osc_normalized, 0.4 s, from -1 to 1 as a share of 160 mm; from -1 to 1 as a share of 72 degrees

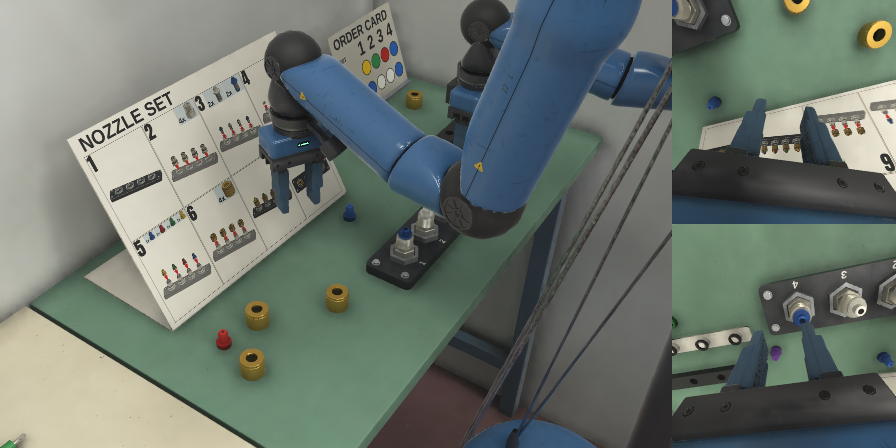R 336 -162 97, 0 0 -100, 1 100 0, 40. L 466 144 123, 0 0 -100, 47 88 0, 40. Base. Camera -109 891 812, 44 -65 -62, -82 -57 1

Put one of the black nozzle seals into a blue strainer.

[0.144, -0.461, -0.140, 0.000, 0.000, 0.000, 0.15, 0.000, 0.000, 0.000, 0.000, 0.000, 0.000, 0.14, 0.000, 0.000, 0.000]
